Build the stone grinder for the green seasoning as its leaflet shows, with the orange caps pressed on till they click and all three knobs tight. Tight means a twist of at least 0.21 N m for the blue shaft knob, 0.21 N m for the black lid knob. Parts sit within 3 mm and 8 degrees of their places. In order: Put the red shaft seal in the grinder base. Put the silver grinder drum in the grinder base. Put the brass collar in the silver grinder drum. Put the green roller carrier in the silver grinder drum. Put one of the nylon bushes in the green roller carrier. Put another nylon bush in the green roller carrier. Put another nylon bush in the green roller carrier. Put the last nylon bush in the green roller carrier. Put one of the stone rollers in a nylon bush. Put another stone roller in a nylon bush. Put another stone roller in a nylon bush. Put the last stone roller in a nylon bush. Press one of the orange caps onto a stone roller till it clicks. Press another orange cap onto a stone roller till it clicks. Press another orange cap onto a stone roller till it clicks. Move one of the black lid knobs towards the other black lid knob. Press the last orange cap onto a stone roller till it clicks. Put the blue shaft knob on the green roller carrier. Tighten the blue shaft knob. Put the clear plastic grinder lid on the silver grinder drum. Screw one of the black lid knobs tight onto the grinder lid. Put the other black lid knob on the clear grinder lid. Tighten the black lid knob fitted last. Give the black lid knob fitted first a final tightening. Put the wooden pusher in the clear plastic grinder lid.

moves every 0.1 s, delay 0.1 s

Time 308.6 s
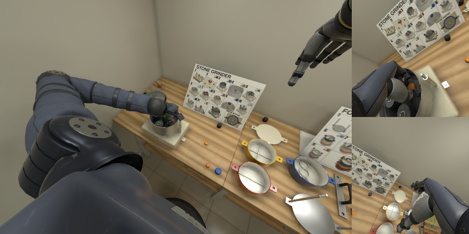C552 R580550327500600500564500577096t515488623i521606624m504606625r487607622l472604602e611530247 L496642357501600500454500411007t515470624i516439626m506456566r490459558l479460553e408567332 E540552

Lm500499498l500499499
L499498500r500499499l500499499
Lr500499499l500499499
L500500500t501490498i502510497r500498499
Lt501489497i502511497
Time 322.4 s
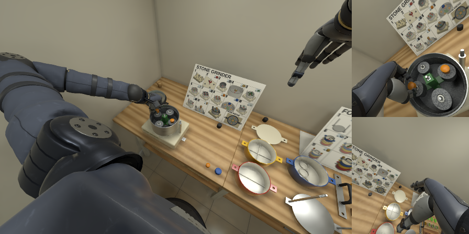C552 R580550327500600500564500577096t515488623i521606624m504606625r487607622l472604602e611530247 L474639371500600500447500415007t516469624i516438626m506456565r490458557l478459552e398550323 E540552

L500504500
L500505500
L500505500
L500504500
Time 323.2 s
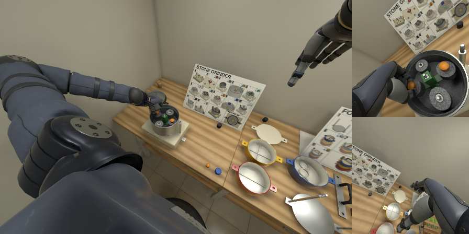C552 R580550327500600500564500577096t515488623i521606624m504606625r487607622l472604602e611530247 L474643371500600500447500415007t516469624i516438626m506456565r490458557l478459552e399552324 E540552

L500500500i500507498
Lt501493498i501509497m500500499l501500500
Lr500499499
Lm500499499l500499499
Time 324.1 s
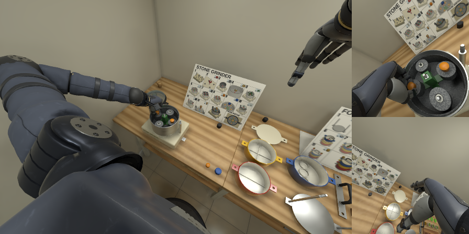C552 R580550327500600500564500577096t515488623i521606624m504606625r487607622l472604602e611530247 L474643371500600500447500415007t516469624i516439625m506455563r490457556l478458551e399552325 E540552

Lt500502500i500499500r500500501
Lt500503500i500497500
Lt500504500i500496500
Lt500503500
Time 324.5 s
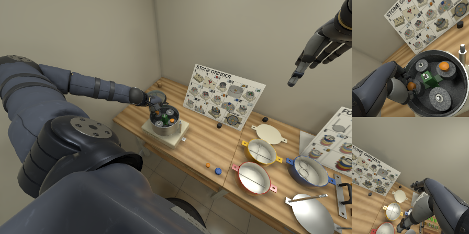C552 R580550327500600500564500577096t515488623i521606624m504606625r487607622l472604602e611530247 L474643371500600500447500415011t516472624i516437625m506455563r490457557l478458551e399552325 E540552

Lt500501500i500497500m500500502r500500502l500501501
Li500498500m500503505r500502506l501503503
L500497500t499500500m500503506l501503504
L500493500i499499500m500501506r500500503l501501505
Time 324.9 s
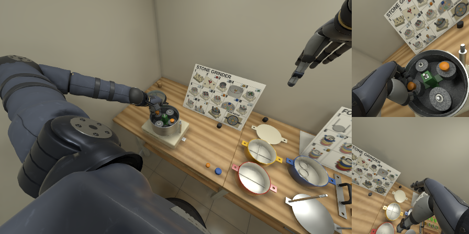C552 R580550327500600500564500577096t515488623i521606624m504606625r487607622l472604602e611530247 L474643371500600500447500415014t516474624i516433625m506457567r490458561l478460553e399552324 E540552

L500489500m500499505r500500502
L500488501r500500502l500500503
L500491500m500500502
Lm500500502r500501502l500500502
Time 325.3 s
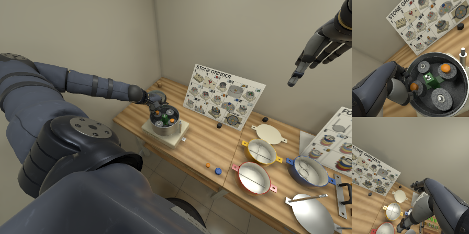C552 R580550327500600500564500577096t515488623i521606624m504606625r487607622l472604602e611530247 L474640371500600500447500415015t515474624i515432625m506457572r490459564l479461558e398550324 E540552

hold
hold
Lt500496500i500504500
hold
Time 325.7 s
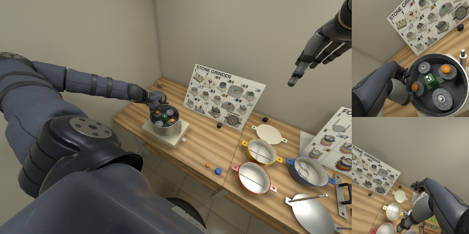C552 R580550327500600500564500577096t515488623i521606624m504606625r487607622l472604602e611530247 L474639371500600500447500415015t515474624i515432625m507457574r490460566l478461559e398549323 E540552

Li500505500
Lt500497500i501505500
Li501505500
Lt500497500i501505500
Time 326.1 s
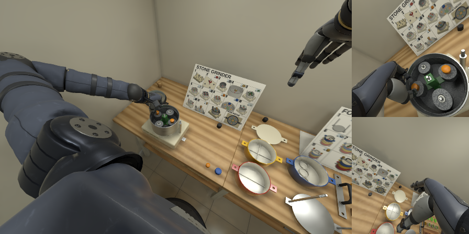C552 R580550327500600500564500577096t515488623i521606624m504606625r487607622l472604602e611530247 L474639371500600500447500415007t515470624i516438625m507457574r490460566l478461560e398549323 E540552

Lt500497500i500505500
Lt500497500i500505500
Lt500497500i501505500
Lt500497500i501505500
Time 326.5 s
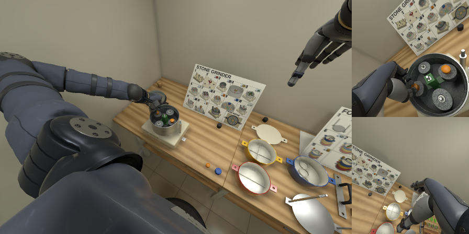C552 R580550327500600500564500577096t515488623i521606624m504606625r487607622l472604602e611530247 L474639371500600500447500415000t515466624i516445626m507457574r490460566l478461560e398549323 E540552

Lt500497501i501505500
Lt500497501
Lt500496500
Lt500494500
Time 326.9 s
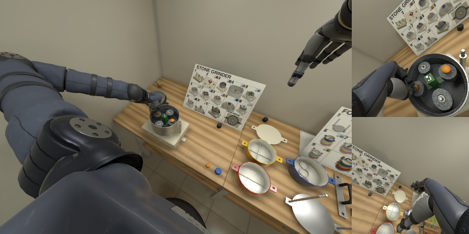C552 R580550327500600500564500577096t515488623i521606624m504606625r487607622l472604602e611530247 L474639371500600500447500415000t515463625i517449625m507457574r490460566l478461560e398549323 E540552

Lt500495498i500503499
L500501500t500490497i501508497m500500498r500500498l500500498
L500502501t501487495i502512495m500500497r500500497l501500497
L500502500t501490497i501508497m500500497r500500497
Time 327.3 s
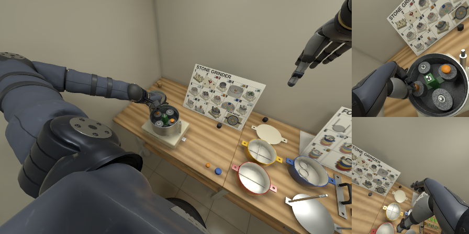C552 R580550327500600500564500577096t515488623i521606624m504606625r487607622l472604602e611530247 L474639371500600500447500415000t515461625i517451625m507457573r490460565l478461558e398549323 E540552

L500502500t501492498i500503499m500500497r500500497l500499498
L500503499t501492498m500500499r500499499
L500503499t501493498i500502499l500500501
L500500500t502484495i503515494m500500499r500499499l500500499
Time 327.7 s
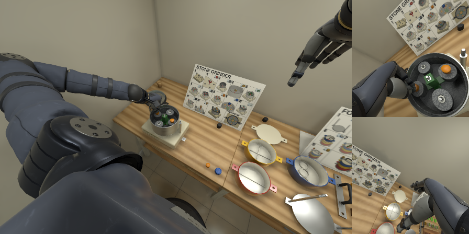C552 R580550327500600500564500577096t515488623i521606624m504606625r487607622l472604602e611530248 L474639372500600500447500415000t514461625i517451625m507457570r490459562l479460556e398550324 E540552

Lt501496499i500501500r499500500l501500500
Lm500500501r500501501l500500501
Lt501497500i500498501m500500503r500501503l500501502
Lt502487496i502510496m500500502r500500501
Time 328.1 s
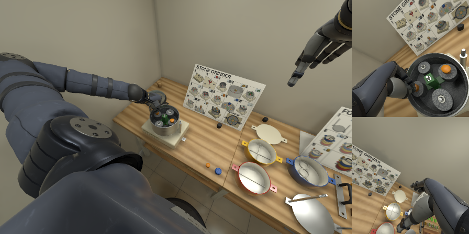C552 R580550327500600500564500577096t515488623i521606624m504606625r487607622l472604602e611530247 L474639371500600500447500415000t514461625i517449625m507457571r490460563l479460557e398550324 E540552

Lt503481493i503517493m500499498r500499498l500500498
L500502500t503481492i503518492m500500497r500500497l501499498
L500504500t502487495i502515494m500500497r500500497l501499498
L500507500t501492497i501510496m500500497r500499498l500499498
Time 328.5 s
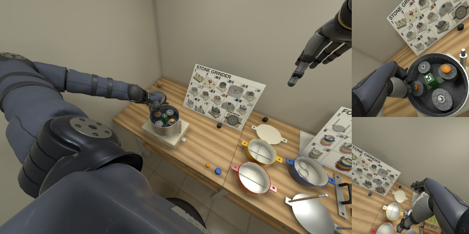C552 R580550327500600500564500577096t515488623i521606624m504606625r487607622l472604602e611530248 L474639372500600500447500415000t514459625i517450625m507456569r490459561l479460556e398550324 E540552

L500510500m500500499
L500512500t502491497
L499513500m500500501r500500501l501500501
L498514501
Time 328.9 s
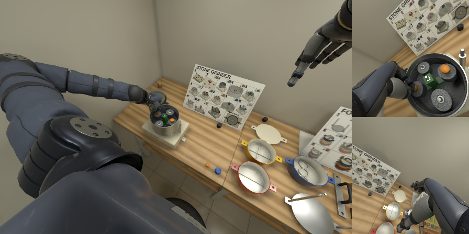C552 R580550327500600500564500577096t515488623i521606624m504606625r487607622l472604602e611530249 L474640372500600501447500415000t512461624i517452624m507456567r490458560l478459554e398551325 E540552

Lm500500501
L498515501
hold
hold
Ll500501500
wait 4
L499504502
L498505501
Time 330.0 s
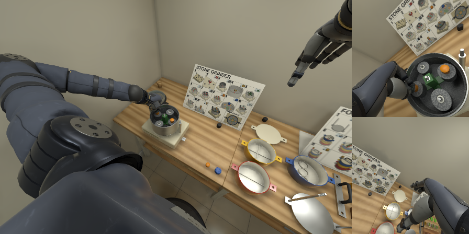C552 R580550327500600500564500577096t515488623i521606624m504606625r487607622l472604602e611530249 L474640372500600501447500415000t512461624i517452624m507456568r490458561l479460555e398551325 E540552

L499501502
L499497500
L500496500t502494499i500499501
Lm500500502r500501502l500500502
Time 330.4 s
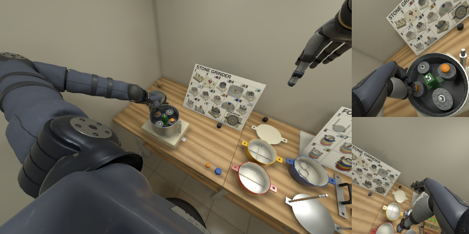C552 R580550327500600500564500577096t515488623i521606624m504606625r487607622l472604602e611530247 L474639371500600499447499415000t513462625i517453624m507456568r490458561l479460555e398550323 E540552

Lm500500503r500501503
L500500500t502497499i500498500m500500504r500501503l500500503
Lt502496499i500499500
L500502499t501499500i499497501r500500502
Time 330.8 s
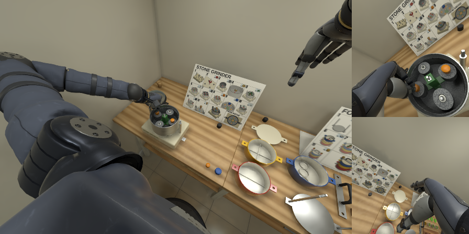C552 R580550327500600500564500577096t515488623i521606624m504606625r487607622l472604602e611530247 L474639371500600500447500415000t514461625i517451625m507457571r490460563l479460557e398549323 E540552

L500504499t501506500i498488502m500500501l500500501
L500506499t501513499i498486500m500500501
L500507500t501514499i498482500m500500501r500500501
L500508500t501513499i499481498
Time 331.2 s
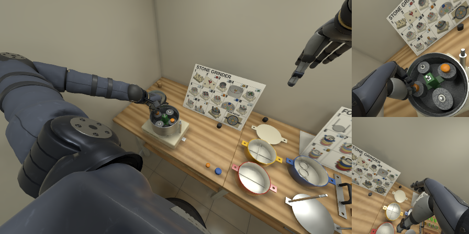C552 R580550327500600500564500577096t515488623i521606624m504606625r487607622l472604602e611530247 L474640371500600500447500415001t514466625i516443627m507457573r490460565l478460559e398550324 E540552

L500508500t500506500i499488498
L500506499t500501500i500498499
Li500503500
Li500503501
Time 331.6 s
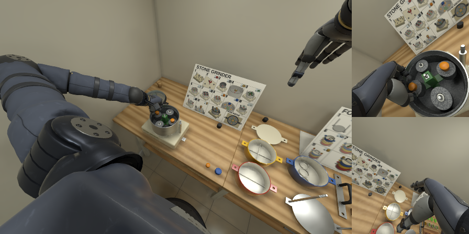C552 R580550327500600500564500577096t515488623i521606624m504606625r487607622l472604602e611530247 L474643371500600500447500415021t515478624i515427624m507456574r490460566l478460559e399551324 E540552

hold
hold
Lt500496500i500505500
Li500505500
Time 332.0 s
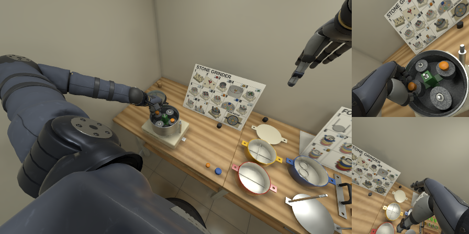C552 R580550327500600500564500577096t515488623i521606624m504606625r487607622l472604602e611530247 L474643371500600500447500415018t515476624i515429625m507457574r490460566l478460559e399552324 E540552

Li500505500
Lt500497500i500505500
Lt500497500i500506500
Lt500496500i501506500
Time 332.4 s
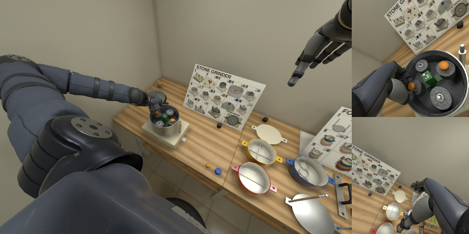C552 R580550327500600500564500577096t515488623i521606624m504606625r487607622l472604602e611530247 L474643371500600500447500415011t515472624i515436626m507457574r490460566l478460559e399551324 E540552

Lt500501500i501506500
Lt500497499i501505498
Lt501490498i501509497m500500498r500500498l501500498
L500500500t501484496i502513495m500500497r500500497
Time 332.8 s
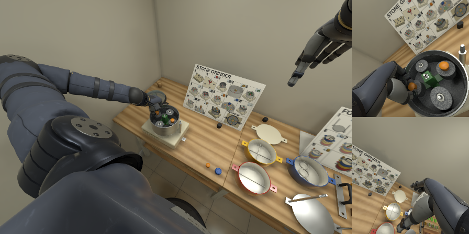C552 R580550327500600500564500577096t515488623i521606624m504606625r487607622l472604602e611530247 L474643371500600500447500415009t515472624i516440626m507456574r490460566l478460559e399551324 E540552

Lm500500497l501500497
Lt501485496i502514496m500500497r500500497
Li502514495m500500497r500500497l500500498
Lt501488497i502511497m500500497r500500497l500500498
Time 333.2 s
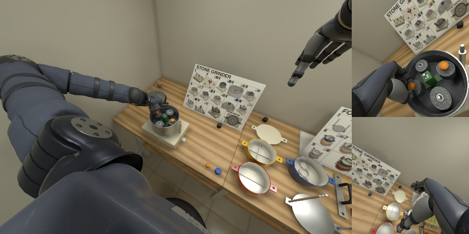C552 R580550327500600500564500577096t515488623i521606624m504606625r487607622l472604602e611530247 L474643371500600500447500415007t515471624i516440626m507456570r490460562l479460556e399552324 E540552

Lt500492498i501506498m500500497r500500497l500500498
Lt500493498m500500497l500499498
Lm500500497r500499498
Ll500499499
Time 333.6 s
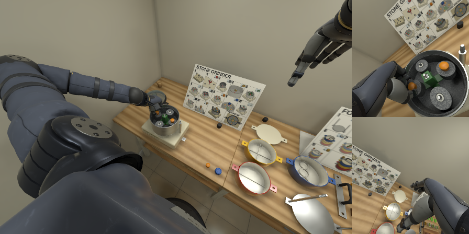C552 R580550327500600500564500577096t515488623i521606624m504606625r487607622l472604602e611530247 L474643371500600500447500415008t515471624i516440626m507456566r490460559l479460553e399552324 E540552

Lr499498499
hold
L500499500
L500498500
hold
L500497500
hold
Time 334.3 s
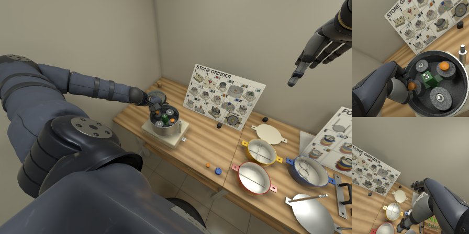C552 R580550327500600500564500577096t515488623i521606624m504606625r487607622l472604602e611530247 L474643371500600500447500415008t515471624i516440626m507456565r490458558l479459553e399551324 E540552

L500497500t501492498i501507498
Lt501490498i501509498m500499500
Lt501489497i502510497m500499499r500499499l500500499
Lt501487497i502512496l500499499
Lt501486496i502513495m500500499r500499498
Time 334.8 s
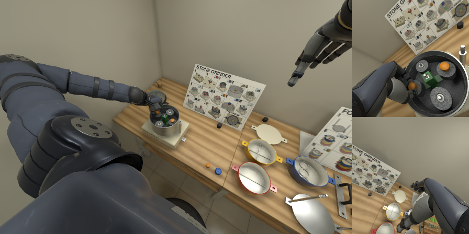C552 R580550327500600500564500577096t515488623i521606624m504606625r487607622l472604602e611530247 L474642371500600500447500415008t516471624i516440626m507455564r490457557l478458552e399551324 E540552

Lt501485496i502514495m500500499
Ll500500499
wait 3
L500499499t500491497i500508497
L500500499t500498500i500501500
L500500499t500501500i500499500
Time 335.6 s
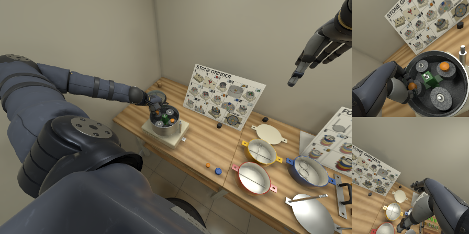C552 R580550327500600500564500577096t515488623i521606624m504606625r487607622l472604602e611530247 L474643371500600500447500415008t516471624i516440626m507455563r490457556l478458551e399551324 E540552

Lt500503500i500498500
Lt500503500i500497500
Lt500506500i500492500m500500502r500501501l500501501
Lt500504500i500492500m500500504r500501502
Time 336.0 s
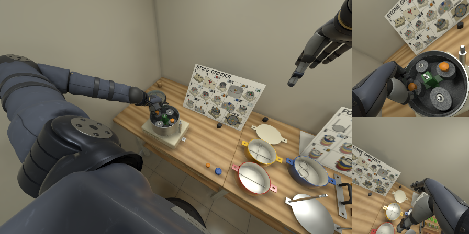C552 R580550327500600500564500577096t515488623i521606624m504606625r487607622l472604602e611530247 L474642371500600500447500415012t516474625i516437626m507455563r490457556l478458551e399551324 E540552

Lt499502500i499494500m500500506r500502506l500501504
Lm499500506r500501504l501503505
L500497500m499500505r500501507l501501506
L500491500m500501504r500501505
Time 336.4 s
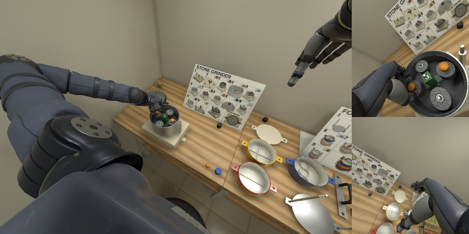C552 R580550327500600500564500577096t515488623i521606624m504606625r487607622l472604602e611530247 L474643371500600500447500415020t515477625i515429626m507455569r490459561l478460555e399551324 E540552

L500482500m500501503r500501503l500499503
L500473499m500500502r500500501
L504471495500502500500m500500501r500500501
L510474490500505500500m500500501l501501501
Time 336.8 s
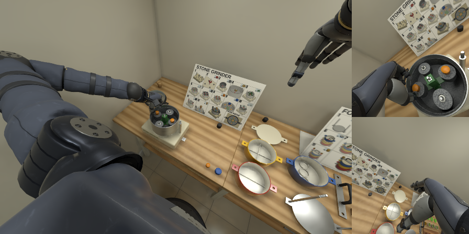C552 R580550327500600500564500577096t515488623i521606624m504606625r487607622l472604602e611530247 L474635371500600500447500415019t515477625i515429626m506456573r490460565l478460559e397547322 E540552

L518484483500509500500
L526494476500512500500
L531500472500514500500
L531501471500515500500
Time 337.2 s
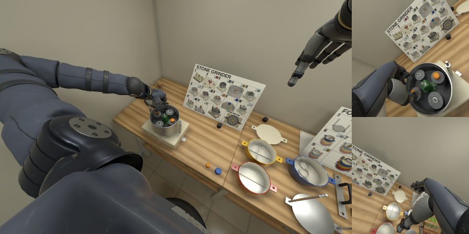C552 R580550327500600500564500577096t515488623i521606624m504606625r487607622l472604602e611530247 L482628364500600500437500422019t515477625i515429626m506457574r490460566l479461560e397546322 E540552

L531501470500515500500
L531501470500515500500
L530501470499515500500
L530501470499515500500
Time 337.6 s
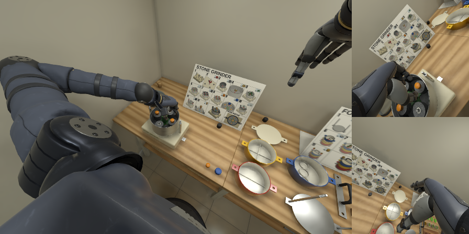C552 R580550327500600500564500577096t515488623i521606624m504606625r487607622l472604602e611530247 L495628351500600500421500438019t515477625i515429626m506457574r490460566l479461560e401554327 E540552

L530501471500515500500
L530501470500515500500
L530501470500515500500
L531501470500515500500e526525514
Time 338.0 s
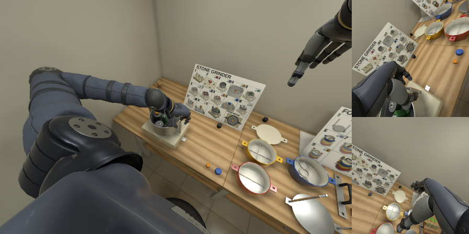C552 R580550327500600500564500577096t515488623i521606624m504606625r487607622l472604602e611530247 L508629338499600500410499457019t515477625i515429626m506457574r490460566l479461560e408565332 E540552

L531503471500515500500
L530505473500515500500
L528512474500513500500
L525521477500511499500
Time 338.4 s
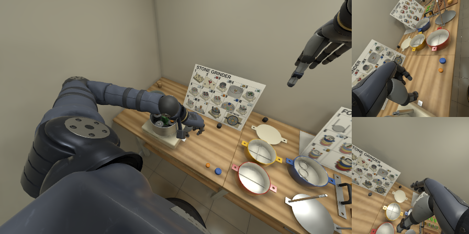C552 R580550327500600500564500577096t515488623i521606624m504606625r487607622l472604602e611530247 L523631325499600500402499482019t515477625i515429626m506457574r490460566l479461560e423580338 E540552

L523528478500509499500
L522529479500509500500
L522528480500509500500
L522529480500509500500
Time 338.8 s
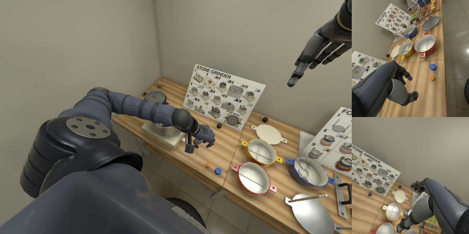C552 R580550327500600500564500577096t515488623i521606624m504606625r487607622l472604602e611530247 L532641317499600500400499494019t515477625i515429626m506457574r490460566l479461560e432589338 E540552

L520531482500508500500
L517533485500506499500
L511534490500504499500e513515494
L506532496
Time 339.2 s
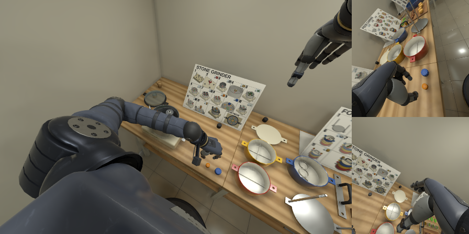C552 R580550327500600500564500577096t515488623i521606624m504606625r487607622l472604602e611530247 L541655309499600500400499506019t515477625i515429626m506457574r490460566l479461560e442599336 E540552

L503525499
L501518499
L500510500
L500503500
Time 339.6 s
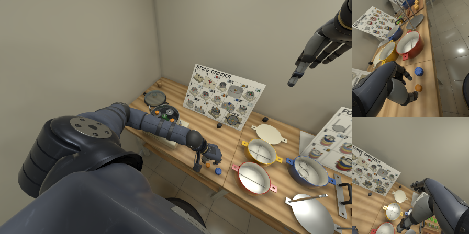C552 R580550327500600500564500577096t515488623i521606624m504606625r487607622l472604602e611530247 L543667308499600500400499508019t515477625i515429626m506457574r490460566l479461560e444603333 E540552

hold
hold
L500501500
L500503500
L499506499
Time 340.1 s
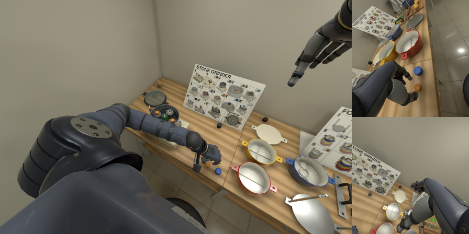C552 R580550327500600500564500577096t515488623i521606624m504606625r487607622l472604602e611530247 L543667308500600500400500508019t515477625i515429626m506457574r490460566l479461560e444604333 E540552

L499508499
L500510499
L500511499
L500511500
